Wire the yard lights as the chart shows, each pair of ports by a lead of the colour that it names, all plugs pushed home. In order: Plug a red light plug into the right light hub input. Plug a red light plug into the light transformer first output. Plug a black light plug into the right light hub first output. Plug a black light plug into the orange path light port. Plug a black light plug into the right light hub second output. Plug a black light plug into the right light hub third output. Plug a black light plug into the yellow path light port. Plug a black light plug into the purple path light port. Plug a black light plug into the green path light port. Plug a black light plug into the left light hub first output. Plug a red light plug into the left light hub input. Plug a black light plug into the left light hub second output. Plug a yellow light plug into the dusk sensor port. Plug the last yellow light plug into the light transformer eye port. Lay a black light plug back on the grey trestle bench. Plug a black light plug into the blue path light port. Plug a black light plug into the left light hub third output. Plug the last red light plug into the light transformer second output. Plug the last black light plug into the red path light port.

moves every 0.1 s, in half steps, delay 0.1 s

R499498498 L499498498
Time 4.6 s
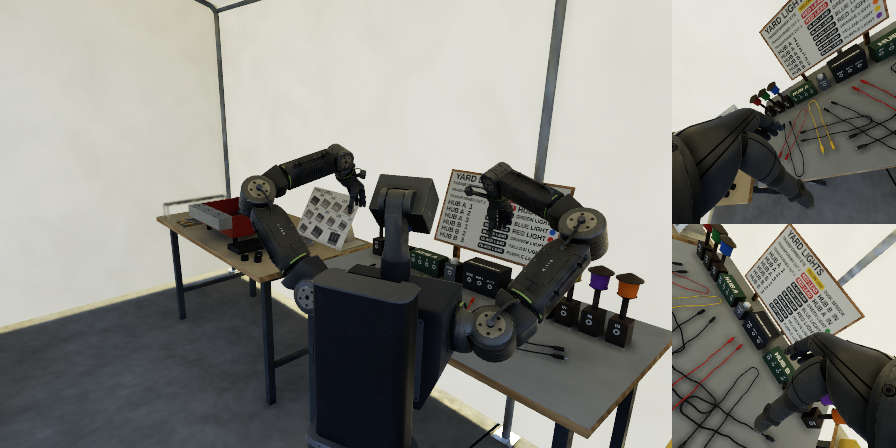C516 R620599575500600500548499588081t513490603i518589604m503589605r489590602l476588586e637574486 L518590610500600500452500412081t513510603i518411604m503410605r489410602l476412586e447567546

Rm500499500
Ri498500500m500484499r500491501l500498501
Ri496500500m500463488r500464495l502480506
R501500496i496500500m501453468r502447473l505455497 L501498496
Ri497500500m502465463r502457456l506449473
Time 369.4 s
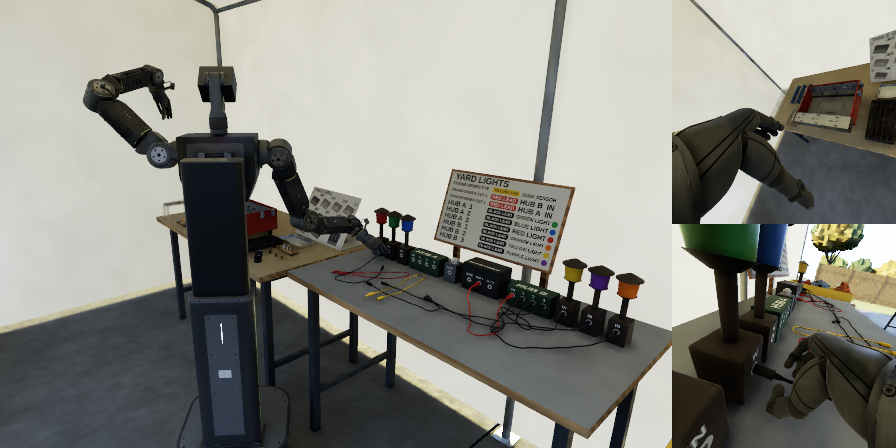C516 R555676736551584519555486418015t514520590i514559591m505537562r492533554l482533549e468624694 L313525764500600500506500400081t513510603i518411604m503410605r489410602l476412586e287502673

R490458488
R485454486
R488464487
hold
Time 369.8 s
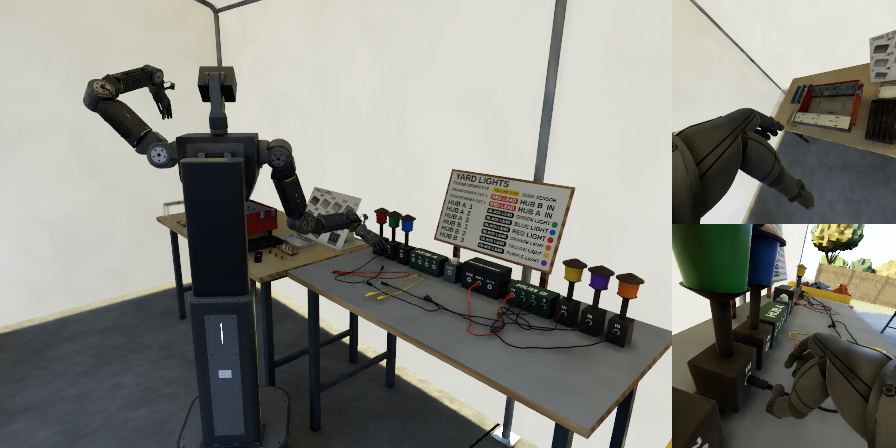C516 R553669734550584520555486418015t514520590i514559591m505537562r492534555l482533550e465626692 L313525764500600500506500400081t513510603i518411604m503410605r489410602l476412586e287502673

hold
hold
R498500492502496499500
R496500482503492501500
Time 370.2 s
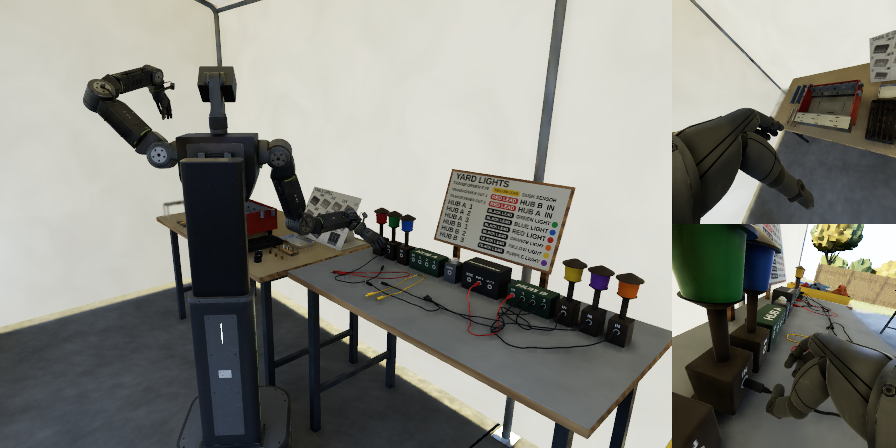C516 R553668734551584519555486418015t514520590i514559591m505537562r492534555l482533550e464626691 L313525764500600500506500400081t513510603i518411604m503410605r489410602l476412586e287502673

R492502469503486503500
R491500459503480503500
R488500449504474505500
R488500441504468507500
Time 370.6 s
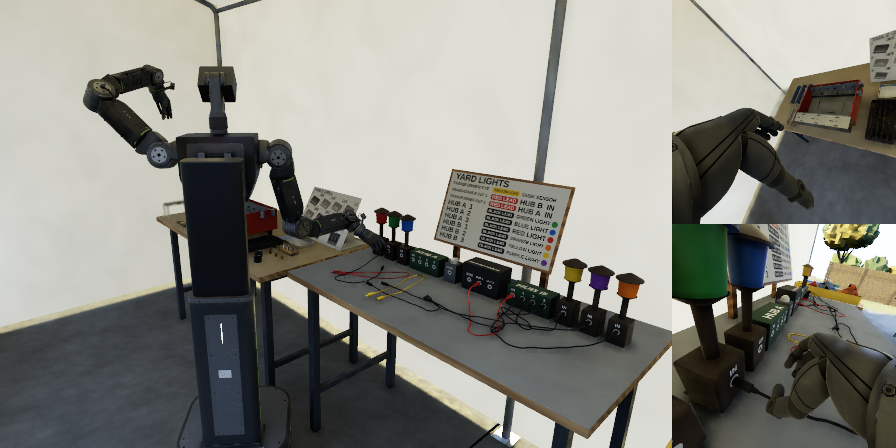C516 R551668728546585527565489425015t514520590i514559591m505537562r492534555l482533550e460629682 L313525764500600500506500400081t513510603i518411604m503410605r489410602l476412586e287502673

R489502438504464507500
R491502440504464507500
R492510442504464507500
R493516444504464505500
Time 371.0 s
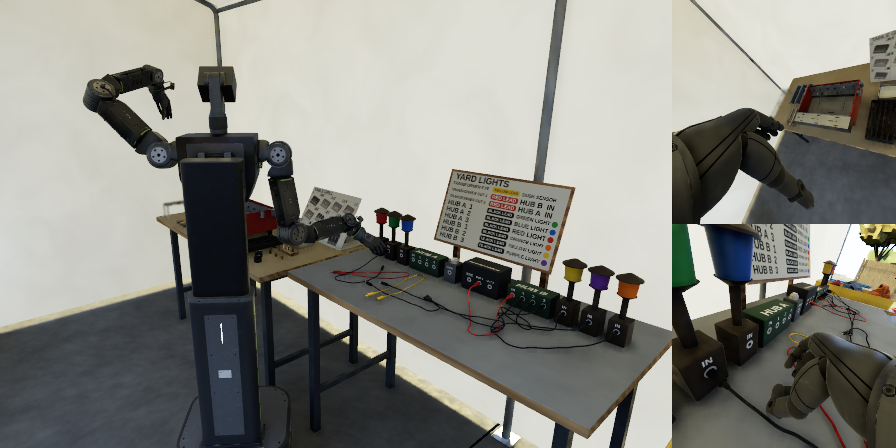C516 R548669718535586537580493440015t514520590i514559591m505537562r492534555l482533550e457630665 L313525764500600500506500400081t513510603i518411604m503410605r489410602l476412586e287502673

R495526445504464505500e513484402
R500530446502464506500e520478405
R501528451502468506500
R503524461502472506500
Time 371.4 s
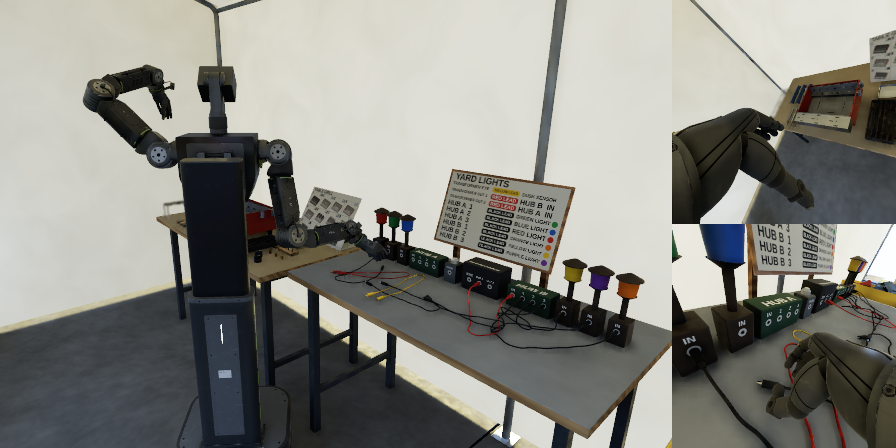C516 R548673710525586544590496456015t514520590i514559591m505537562r492534555l482533550e459628653 L313525764500600500506500400081t513510603i518411604m503410605r489410602l476412586e287502673

R502518472501478504500
R502514480501484504500
R500508487501490502500
hold
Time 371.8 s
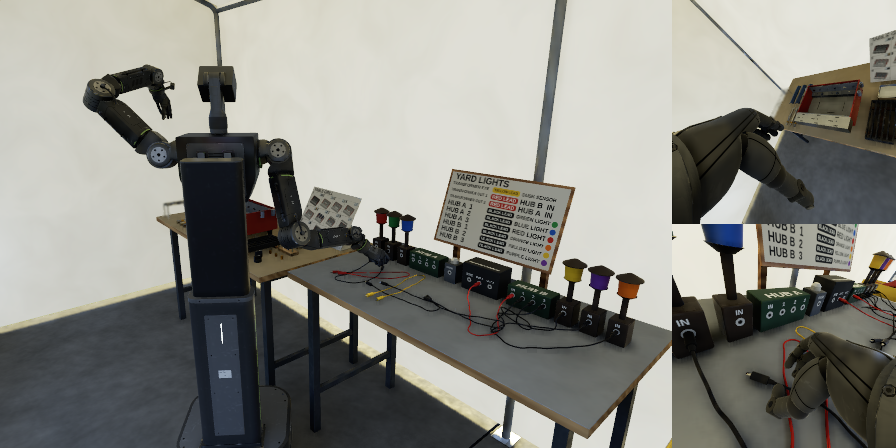C516 R548677706517586547595499468015t514520590i514559591m505537562r492534555l482533550e462625643 L313525764500600500506500400081t513510603i518411604m503410605r489410602l476412586e287502673

hold
hold
hold
R505500503
R509502510500496500500
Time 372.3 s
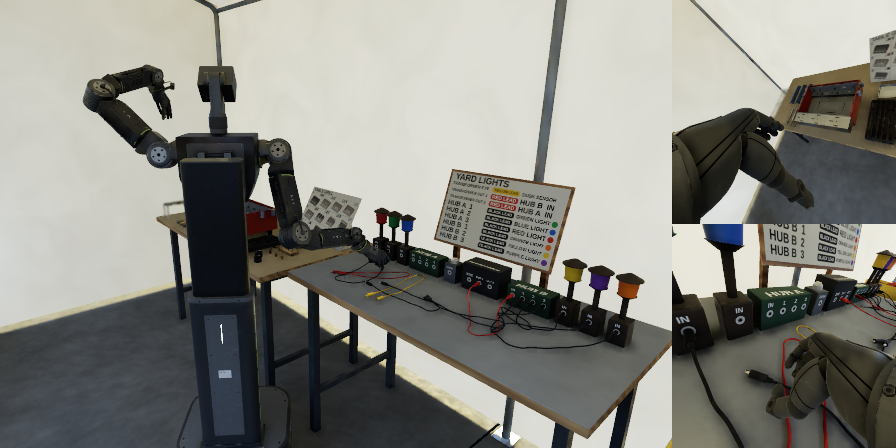C516 R547677705516586548595499469015t514520590i514559591m505537562r492534555l482533550e463624642 L313525764500600500506500400081t513510603i518411604m503410605r489410602l476412586e287502673

R514506517500494500500
R517510522500492500500
R519520526499492503500
R521526527498492501500
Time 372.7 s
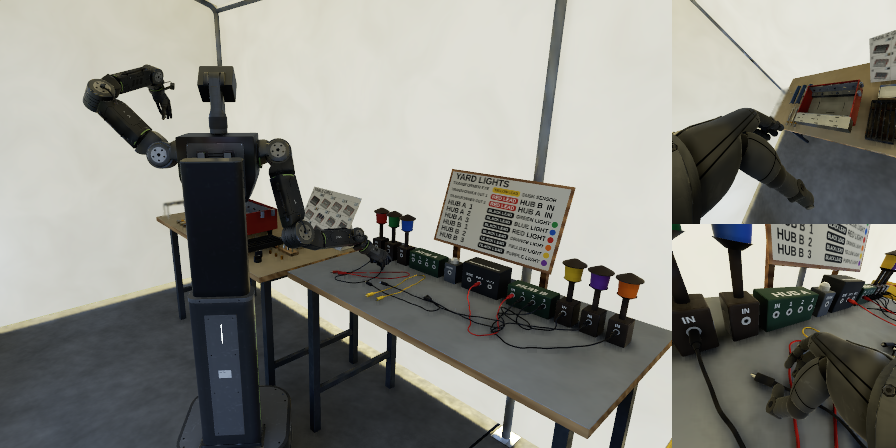C516 R550678708515586548596499472015t514520590i514559591m505537562r492534555l482533550e466624644 L313525764500600500506500400081t513510603i518411604m503410605r489410602l476412586e287502673

R515532522500494500500
R509532514
R502528506
R500520500
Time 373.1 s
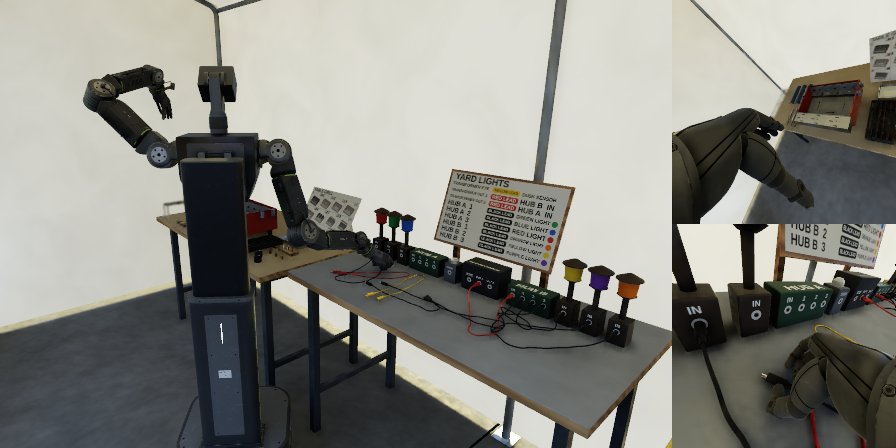C516 R552684712513586549597499476015t514520590i514559591m505537562r492534555l482533550e470625648 L313525764500600500506500400081t513510603i518411604m503410605r489410602l476412586e287502673

hold
R499504498
hold
hold
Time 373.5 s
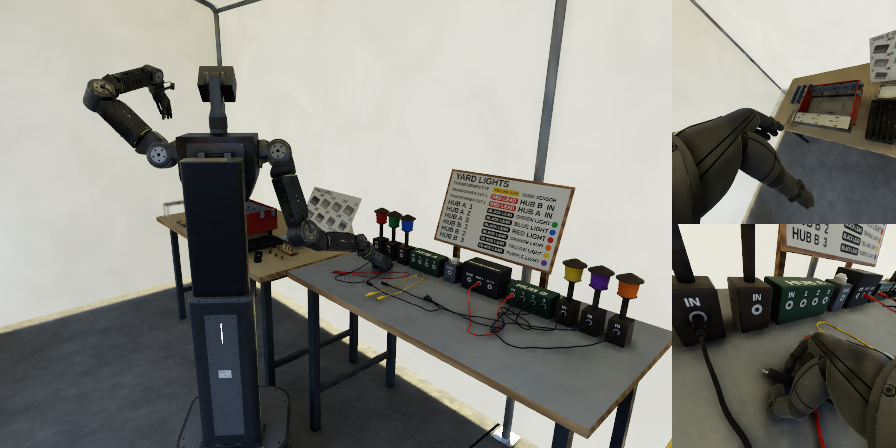C516 R552686712513586548597499476015t514520590i514559591m505537562r492534555l482533550e470625650 L313525764500600500506500400081t513510603i518411604m503410605r489410602l476412586e287502673

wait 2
R499500498
R499502498
hold
R500502500
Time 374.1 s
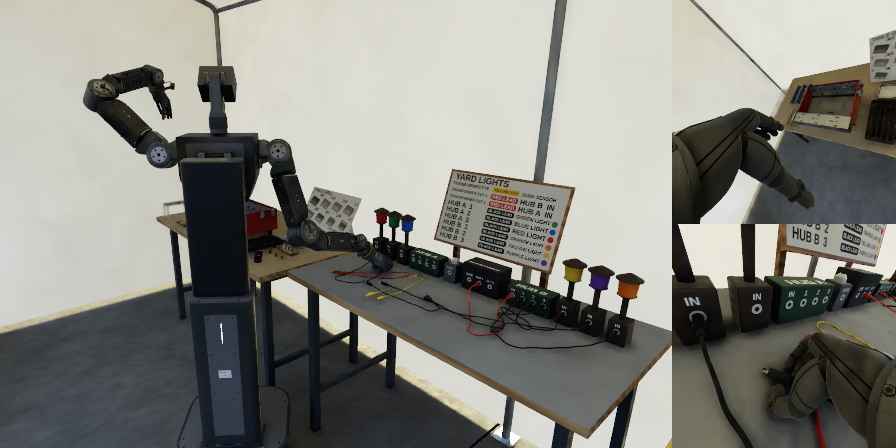C516 R552686712513587548597499476015t514520590i514559591m505537562r492534555l482533550e470625650 L313525764500600500506500400081t513510603i518411604m503410605r489410602l476412586e287502673

R500502500
Rt500505500i501495500
hold
Ri501495500
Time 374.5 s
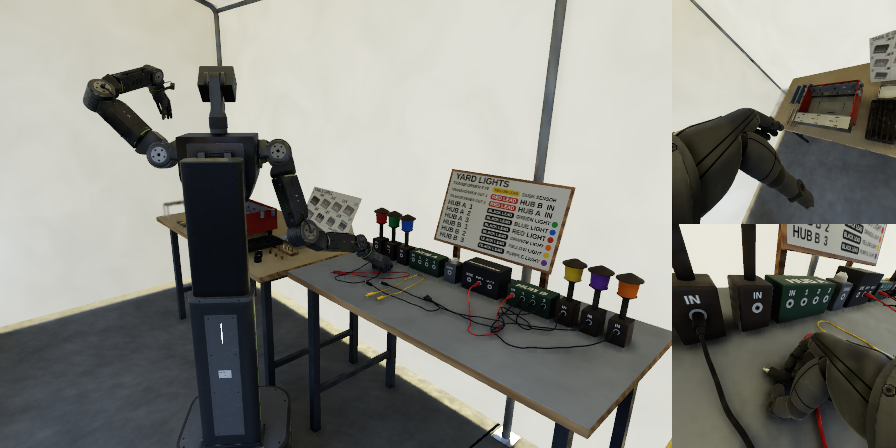C516 R552687712513587548597499476014t515521590i514558592m505537562r492534555l482533550e470625650 L313525764500600500506500400081t513510603i518411604m503410605r489410602l476412586e287502673

Ri500495500
Rt500501500i500495500
Rt500502500i500495500
Rt500503500i501495500
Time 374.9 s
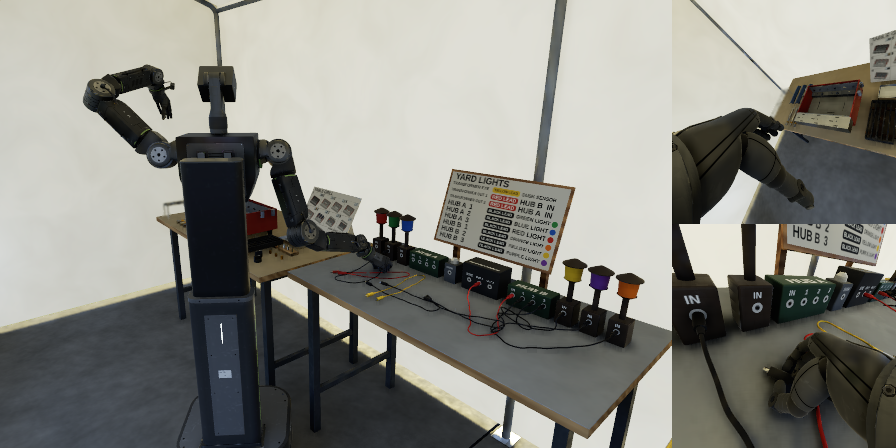C516 R552687712513587548597499476006t515525590i515551592m505537562r492534555l482533550e470625650 L313525764500600500506500400081t513510603i518411604m503410605r489410602l476412586e287502673

Rt500503500i500497500
R501502497t500501499i500497498
Rt500505498i501494497m500500498r500500498l500500499
Rt501507497i502492496m500500497l501500498
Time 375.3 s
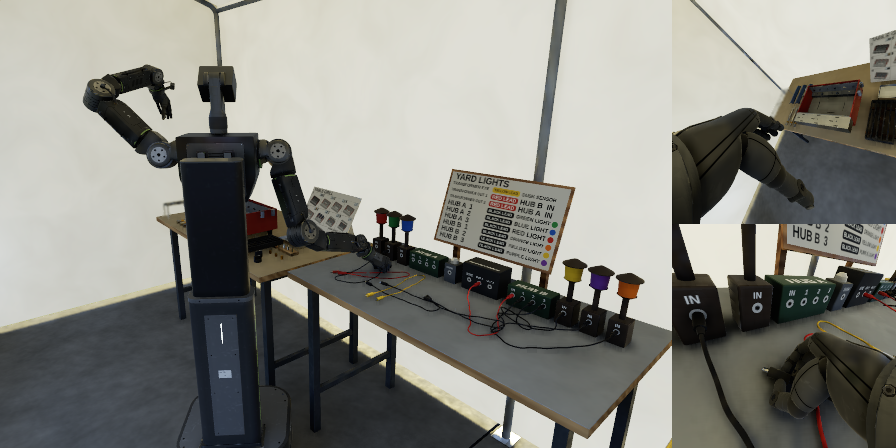C516 R552687712513587548597499476004t514526591i515548592m505537562r492534555l482533550e470625650 L313525764500600500506500400081t513510603i518411604m503410605r489410602l476412586e287502673

Rr500500497
R499502498t501508497m500500497l501500498
Rr500500498l500500498
Rm500500497r500500498l500500498
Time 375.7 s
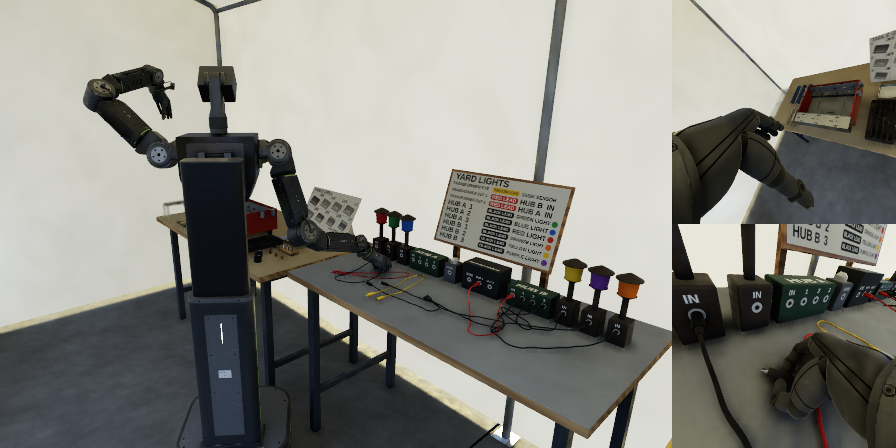C516 R552687712513587548597499476003t515526590i517547591m505537559r492534553l483533548e470625650 L313525764500600500506500400081t513510603i518411604m503410605r489410602l476412586e287502673

hold
Rm500500497r500500498l500500498
hold
hold
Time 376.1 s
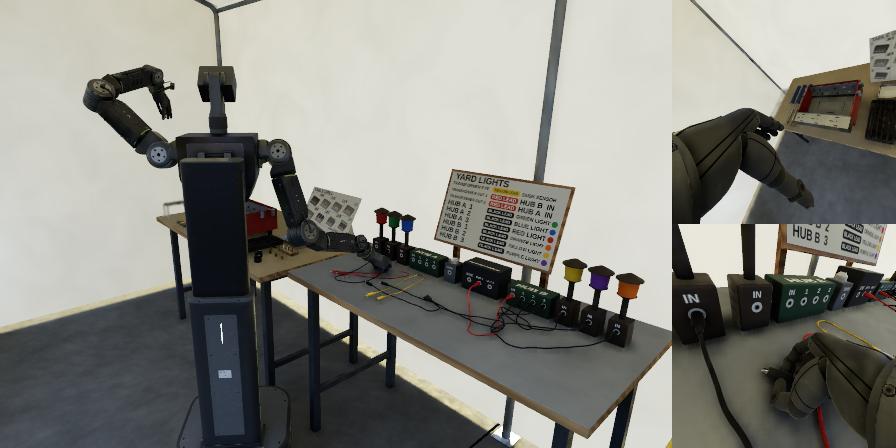C516 R552687712513587548597499476002t515527590i517547592m506537555r492534550l482533545e470625650 L313525764500600500506500400081t513510603i518411604m503410605r489410602l476412586e287502673

Rm500501498r500501498l500501499
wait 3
Rr500501499l500501499
hold
R499496498
R499490498
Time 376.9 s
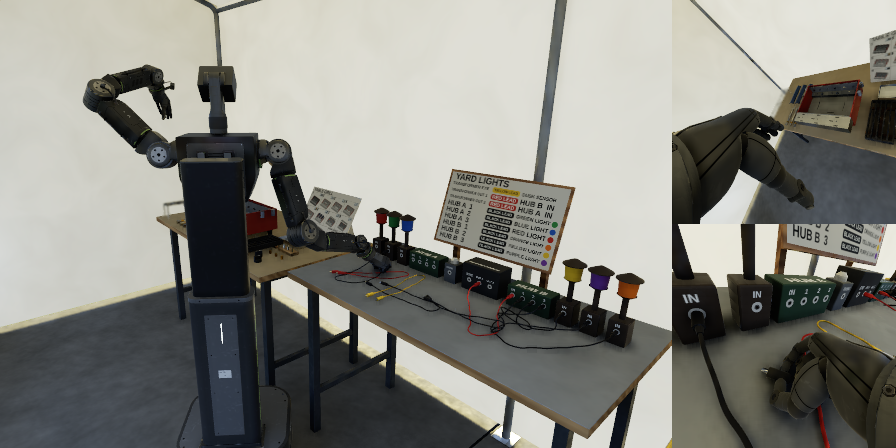C516 R552687712513587548597499476003t515527590i517547592m506538553r492535548l482535543e470625650 L313525764500600500506500400081t513510603i518411604m503410605r489410602l476412586e287502673

R499476498
R499460498
R506456492501506504500
R514460483503514510500
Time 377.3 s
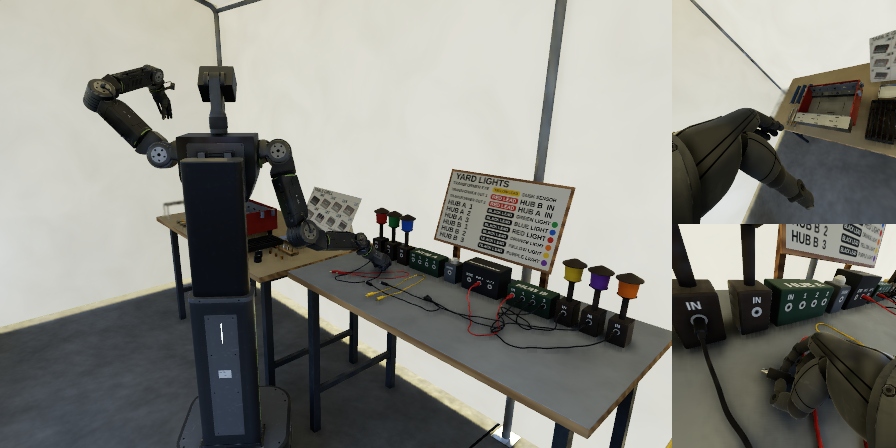C516 R552683712513587548597499476003t514527590i517547592m506538553r492536548l482535543e470625649 L313525764500600500506500400081t513510603i518411604m503410605r489410602l476412586e287502673

R524472476503522516500
R527480473504526518500
R531486471505526517500
R531492471507526517500
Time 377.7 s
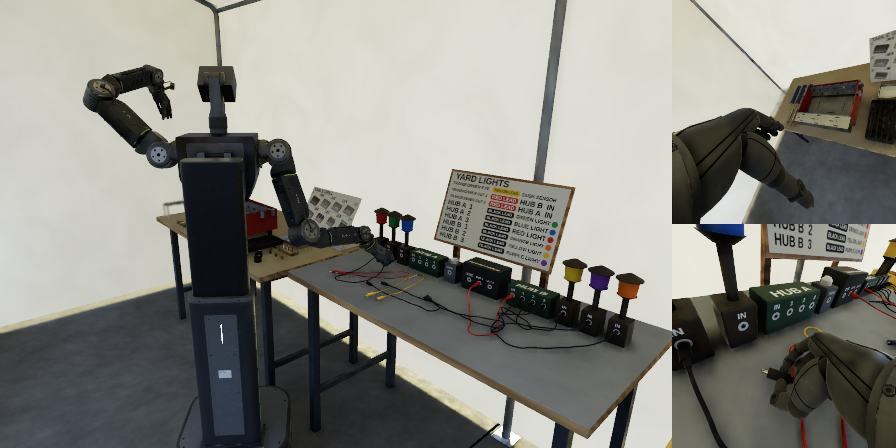C516 R555678709512587548594507465003t514527590i517547592m506538553r492536548l482535543e472624648 L313525764500600500506500400081t513510603i518411604m503410605r489410602l476412586e287502673

R533494471507528515500
R531494473507528515500
R531494473507528515500
R533496473507528515500
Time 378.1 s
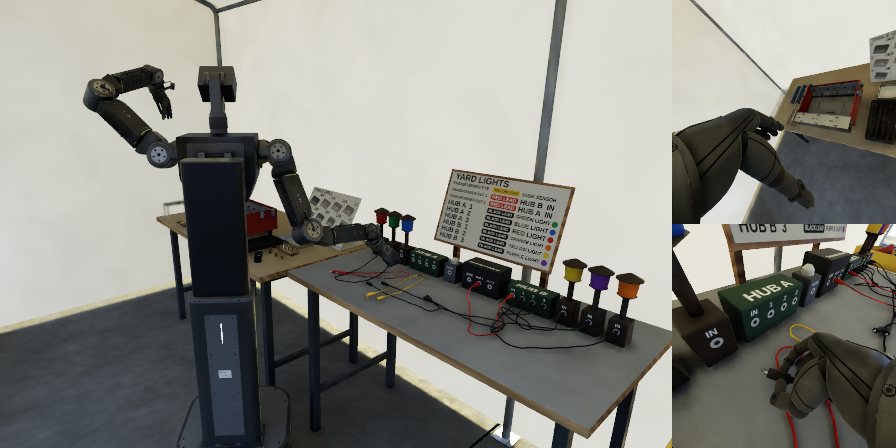C516 R561676704512586550585517451003t514527590i517547592m506538553r492536548l482535543e475624650 L313525764500600500506500400081t513510603i518411604m503410605r489410602l476412586e287502673

R536496474507528515500
R536500474505528517500
R538500473505528515500e537488518
R538500475507528515500
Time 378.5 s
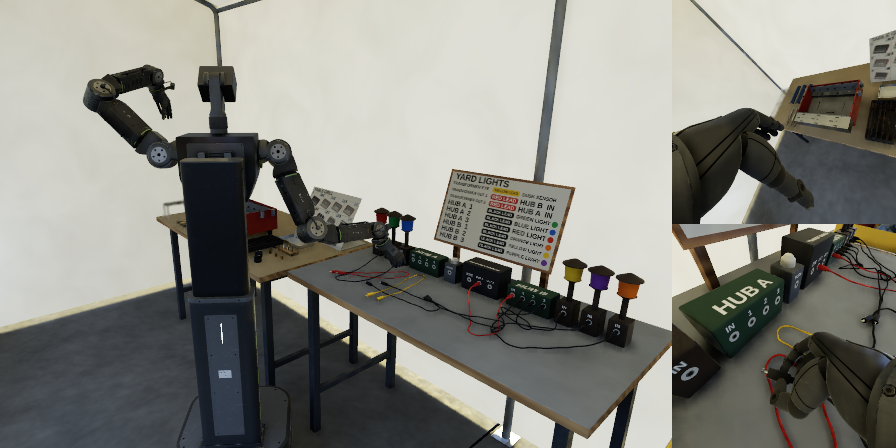C516 R567676700512585552574527438003t514527590i517547592m506538553r492536548l482535543e479623654 L313525764500600500506500400081t513510603i518411604m503410605r489410602l476412586e287502673

R542498480507528515500
R550498484507526515500
R550498493506522513500
R546502506502514508500
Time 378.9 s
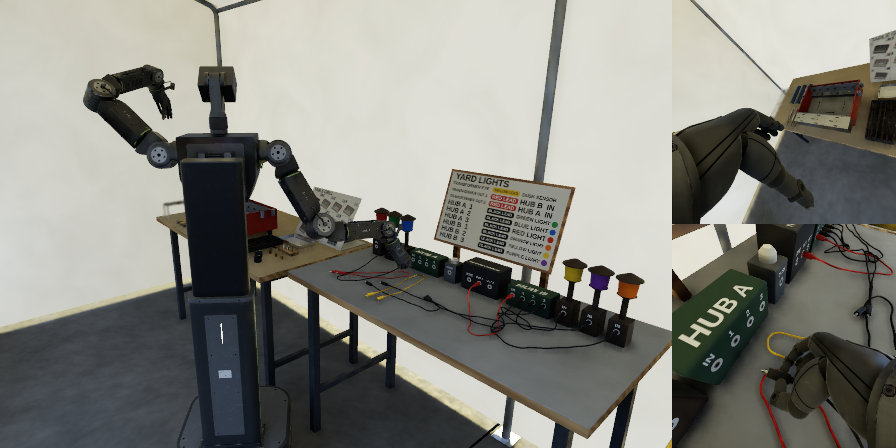C516 R576676696513583554558538428003t514527590i517547592m506538553r492536548l482535543e489619660 L313525764500600500506500400081t513510603i518411604m503410605r489410602l476412586e287502673

R539504517501508504500
R529506520
R519504515
hold
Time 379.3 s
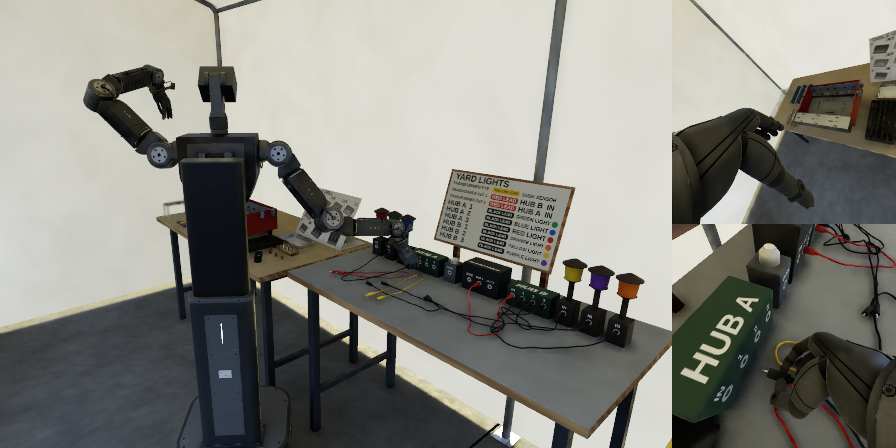C516 R582677699513583554553540426003t514527590i517547592m506538553r492536548l482535543e494616665 L313525764500600500506500400081t513510603i518411604m503410605r489410602l476412586e287502673

hold
hold
hold
R499498498
